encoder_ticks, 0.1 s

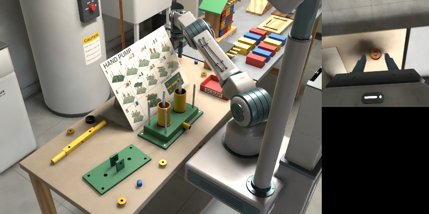R joints 23 70 -29 43 29 72 -46, 653 -383 37, 0 0 -100, 4 -100 0, 55. Torso joints 505. Base. Camera -292 920 965, 49 -62 -61, -78 -63 0
2308,2839,1716,2543,2376,2867,1527,55,505,0,0,2048

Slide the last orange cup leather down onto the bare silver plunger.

2309,2851,1720,2547,2377,2851,1525,55,505,0,0,2048
